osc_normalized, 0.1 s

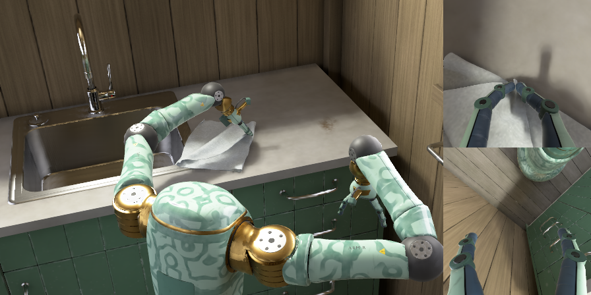R 302 -257 986, 0 0 -100, 0 100 0, 83, tips 0 -50 96, 0 49 97. L 588 180 948, 40 -40 -82, -70 -71 0, 0, tips 0 3 98, 0 -7 98. Camera -764 -604 1856, 71 47 -52, 51 -86 -7

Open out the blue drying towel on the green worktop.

[-0.002, -0.001, 0.000, 0.000, 0.000, 0.000, -1.00, 0.000, 0.000, 0.000, 0.000, 0.000, 0.000, 0.012, 0.040, 0.045, -0.068, 0.018, 0.083, 1.00, 0.000, 0.000, 0.000, 0.000, 0.000, 0.000]
